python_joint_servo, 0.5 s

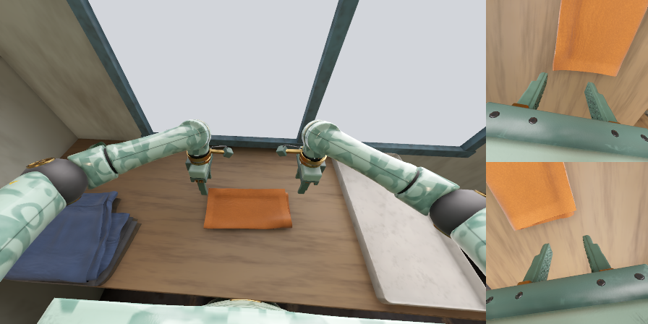R joints 59 33 -66 93 98 -115 2, 478 -172 892, 0 0 -100, 100 -1 0, 50. L joints 65 30 -77 87 104 -108 -1, 471 149 876, -9 -1 -100, -100 1 9, 60. Torso joints 371. Base. Head 3 50. Camera 132 4 1404, 64 3 -77, 5 -100 0
right.servo_j([1.033, 0.567, -1.153, 1.625, 1.718, -2.009, 0.036])
right.gripper.move(0.050)
left.servo_j([1.142, 0.517, -1.339, 1.522, 1.807, -1.889, -0.015])
left.gripper.move(0.060)
torso.move(0.371)
base.move(0.000, 0.000, 0.000)
head.move(0.051, 0.871)

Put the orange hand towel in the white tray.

left.servo_j([1.144, 0.508, -1.334, 1.496, 1.798, -1.883, -0.033])
